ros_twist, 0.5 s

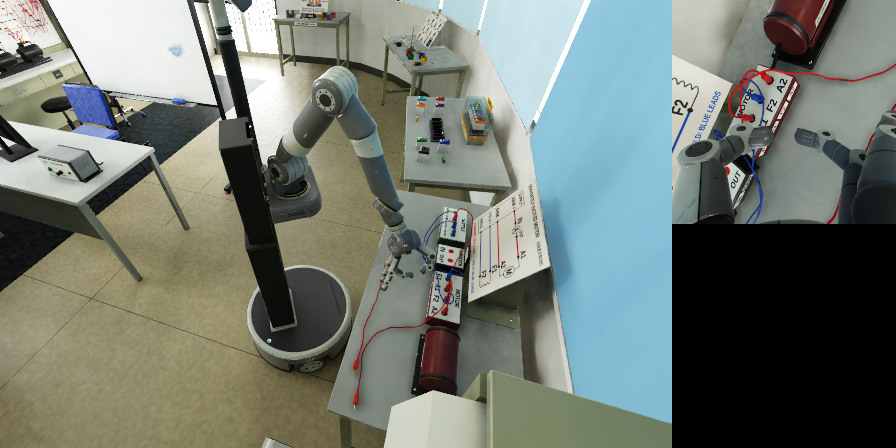R 422 -417 140, 27 -53 -80, -91 13 -39, 25, tips 0 -25 157, 30 123 158, 0 23 160, -30 125 156. Base. Camera -4 -1007 1062, 16 70 -70, 97 -25 -3

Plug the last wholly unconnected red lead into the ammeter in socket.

twist: {linear: {x: -0.197, y: -0.134, z: -0.050}, angular: {x: 0.18, y: 0.15, z: -0.20}}
gripper: {position: 0.025}
thumb: {thumb_x: 0.000, thumb_y: 0.000, thumb_z: 0.000}
index: {index_x: 0.000, index_y: 0.000, index_z: 0.000}
middle: {middle_x: 0.000, middle_y: 0.000, middle_z: 0.000}
ring: {ring_x: 0.000, ring_y: 0.000, ring_z: 0.000}
cmd_vel: {linear: {x: 0.000, y: 0.000}, angular: {z: 0.000}}
